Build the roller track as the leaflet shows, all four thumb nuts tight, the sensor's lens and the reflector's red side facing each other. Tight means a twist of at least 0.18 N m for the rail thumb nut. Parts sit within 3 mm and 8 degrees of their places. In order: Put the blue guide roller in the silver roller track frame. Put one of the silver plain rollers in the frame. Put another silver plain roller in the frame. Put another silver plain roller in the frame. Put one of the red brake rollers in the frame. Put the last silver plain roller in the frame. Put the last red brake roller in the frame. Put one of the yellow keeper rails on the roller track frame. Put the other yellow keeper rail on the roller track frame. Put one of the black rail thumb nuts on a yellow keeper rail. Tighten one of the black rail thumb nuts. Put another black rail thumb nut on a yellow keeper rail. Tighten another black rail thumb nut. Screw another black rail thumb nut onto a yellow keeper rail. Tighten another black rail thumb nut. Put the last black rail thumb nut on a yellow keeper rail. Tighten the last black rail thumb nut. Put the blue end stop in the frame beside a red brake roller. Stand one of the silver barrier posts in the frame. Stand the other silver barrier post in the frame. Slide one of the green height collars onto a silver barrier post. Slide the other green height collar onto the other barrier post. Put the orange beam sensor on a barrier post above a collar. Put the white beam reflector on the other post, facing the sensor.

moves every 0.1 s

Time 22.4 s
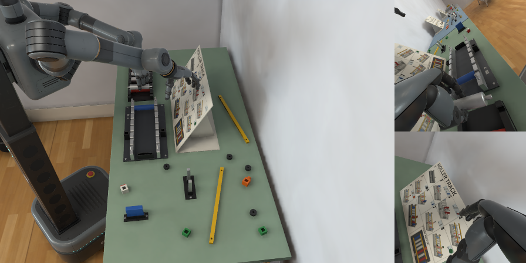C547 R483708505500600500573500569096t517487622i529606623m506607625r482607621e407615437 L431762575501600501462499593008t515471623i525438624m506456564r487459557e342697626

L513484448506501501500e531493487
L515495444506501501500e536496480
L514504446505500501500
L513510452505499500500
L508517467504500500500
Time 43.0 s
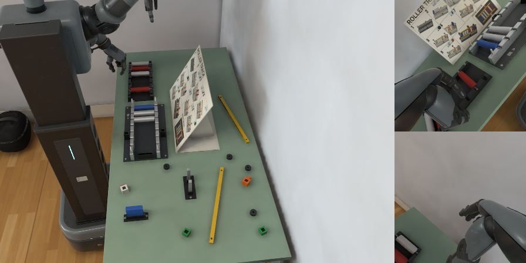C547 R440708649500600499478501597096t517487622i529606623m506607625r482607621e461615548 L402756597489599506401488510013t516474623i525433625m506456574r487460566e294706593

B449500500
B443500500
B438500500
B435500500
B434500500
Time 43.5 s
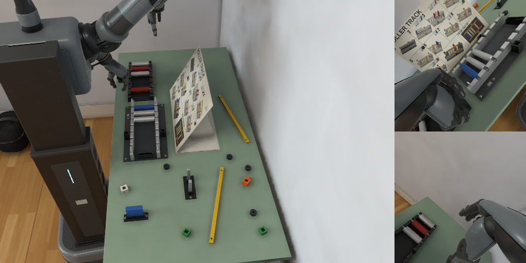C547 R448708614500600500478500597096t517487622i529606623m506607625r482607621e467615517 L410756562488599507401488510013t516474623i525433625m506456574r487460566e301706563

B436500500
B440500500
B447500500
B455500500
B464500501
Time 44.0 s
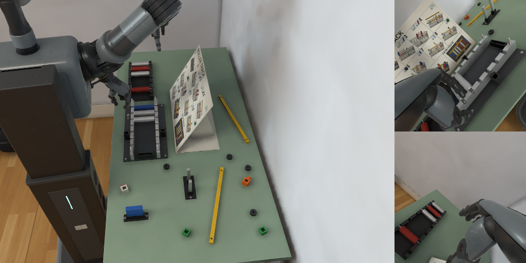C547 R454708585500600500478500597096t517487622i529606623m506607625r482607621e474615487 L417755533488599507401488510013t516474623i525433625m506456574r487460566e308706533

B475500501
B486500500
B496500497
B500500491
B501500481
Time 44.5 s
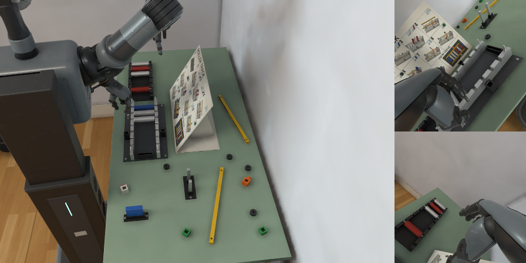C547 R457708580500600500479500598096t517487622i529606623m506607625r482607621e476615480 L418756528489599507401488511013t516474623i525433625m506456574r487460566e310706526

B501500469
R502499497500500500500 B500500458
L502500498500501500500 B500500450
R501500499 L501500499 B500500443
L500500500 B500500436
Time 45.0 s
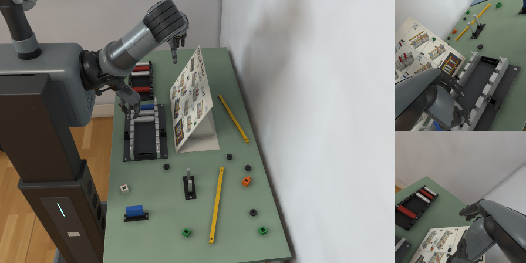C547 R477708563500600499496501600096t517487622i529606623m506607625r482607621e478615464 L430756519490599509405488529013t516474623i525433625m506456574r487460566e322706536

R500500500 B500500431
B500500426
B500500422
B500500419
B500500418
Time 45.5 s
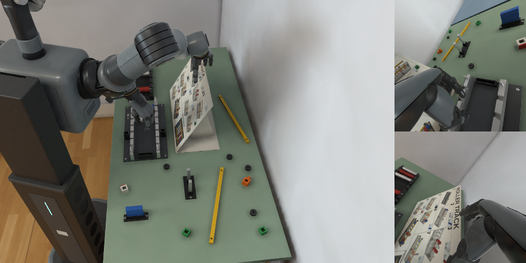C547 R503708530500600500525500597096t517487622i529606623m506607625r482607621e476615435 L446756501493599511417488555013t516474623i525433625m506456574r487460566e346706547

B500500419
B500500421
B500500424
B500500428
B500500434
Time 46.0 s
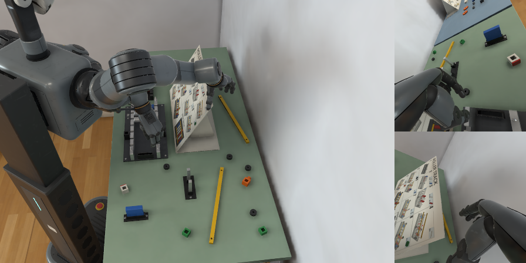C547 R517708494500600500549500587096t517487622i529606623m506607625r482607621e465615407 L454756481496599513434488575013t516474623i525433625m506456574r487460566e373706552

B500500442
B500500450
B500500458
B500500467
R500500501 B500500477
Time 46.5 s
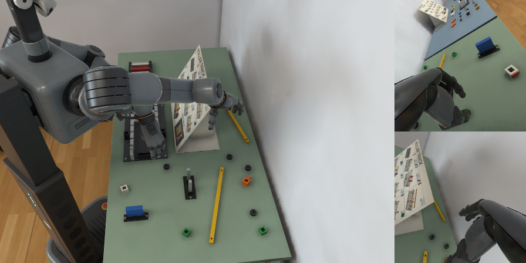C547 R522708466500600500565500576096t517487622i529606623m506607625r482607621e454615391 L457756466499599513450488586013t516474623i525433625m506456574r487460566e390706551

R500500502 B500500488
L500500502
hold
hold
hold
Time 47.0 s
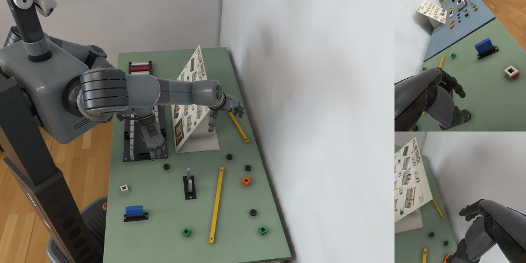C547 R522708465500600500566500575096t517487622i529606623m506607625r482607621e453615390 L457756465499599513451488586013t516474623i525433625m506456574r487460566e392706551

hold
L498496508500496500500
L496492519499490500500
L492493539498479501500
L488496555497470502500
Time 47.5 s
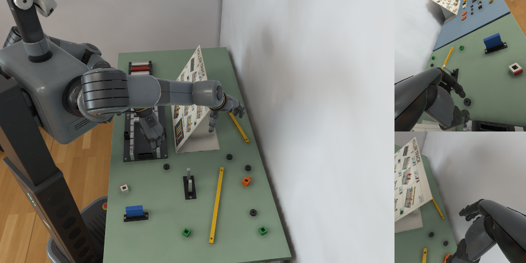C547 R522708465499600500566500575096t517487622i529606623m506607625r482607621e453615390 L455753477495599510433489573013t516474623i525433625m506456574r487460566e385707556

L485497563497466502500
L485498565497465502500
L485498565497464501500
L485499565497464501500
L485500565497465500500
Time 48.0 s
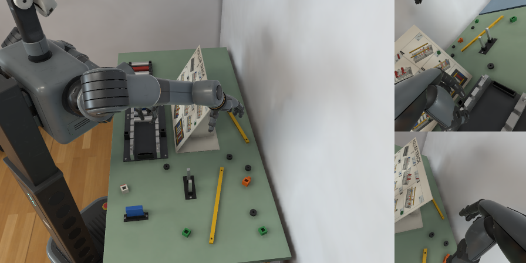C547 R522708465500600500566500576096t517487622i529606623m506607625r482607621e453615390 L447752512490599497402491517013t516474623i525433625m506456574r487460566e355711566

L485500565497465500500
L485500565497464499500
L484501565497464499500
L484501565498464499500
L484501565498464498500
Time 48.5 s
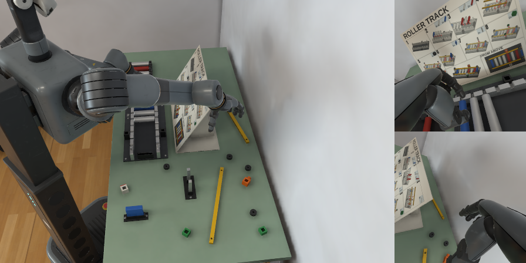C547 R522708465500600500566500575096t517487622i529606623m506607625r482607621e453615390 L440752547498599486412492453013t516474623i525433625m506456574r487460566e333710566

L484501565498465498500
L484501564498465497500
L484501564499464497500e489500496
L484502564499464497500e495501497
L485504564500464497500e501504497
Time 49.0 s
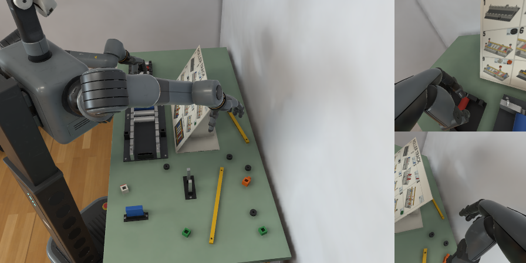C547 R522708465500600500566500575096t517487622i529606623m506607625r482607621e453615390 L433752578512598485453492412013t516474623i525433625m506456574r487460566e324710563

L485507563500464497500
L485509563501464497500
L485511562501465497500
L485512560501465497500
L486515555501467497500e523506502
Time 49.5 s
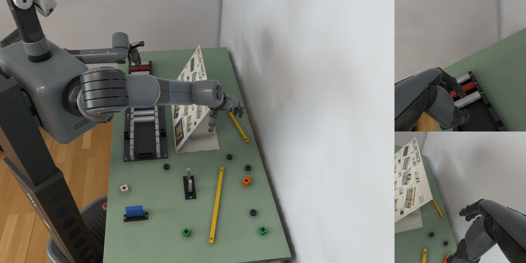C547 R522708465500600500566500575096t517487622i529606623m506607625r482607621e453615390 L424758615525597498523492403013t516474623i525433625m506456574r487460566e330714562

L491524538501477498500e519505500
L496531519501489499500e513506497
L500528506
L500519501
L500509499
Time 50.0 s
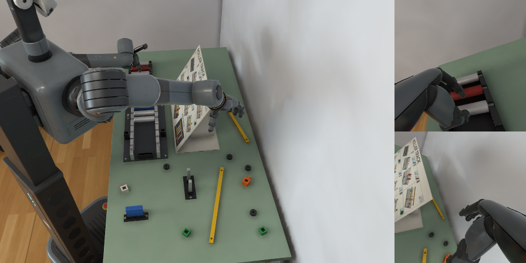C547 R522708465500600500566500575096t517487622i529606623m506607625r482607621e453615390 L423770623526596503537493407013t516474623i525433625m506456574r487460566e337717561

hold
hold
L500506500
L500512500
L500516500
